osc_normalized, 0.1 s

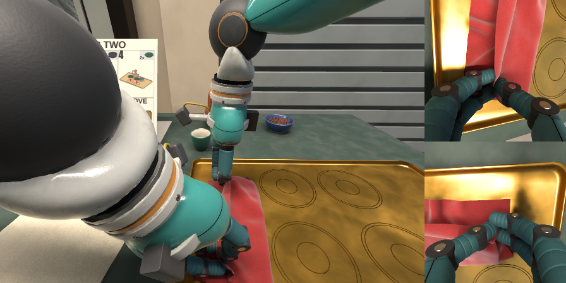R 458 -19 36, 1 6 -100, 100 -2 1, 0, tips 0 -5 143, 12 1 143, -12 6 146. L 317 -9 31, 20 -37 -91, -2 -93 37, 0, tips 0 6 147, 12 -6 148, -12 -4 148. Base. Head 0 30. Camera 199 0 261, 87 0 -50, 0 -100 0

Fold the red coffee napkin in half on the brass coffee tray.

[0.005, 0.017, 0.011, 0.054, -0.001, 0.003, 1.00, 0.000, 0.000, 0.000, 0.000, 0.000, 0.000, 0.000, 0.000, 0.000, 0.002, -0.001, -0.003, 0.000, 0.014, -0.001, 1.00, 0.000, 0.000, 0.000, 0.000, 0.000, 0.000, 0.000, 0.000, 0.000, 0.000, 0.000, 0.000, 0.000, 0.000]
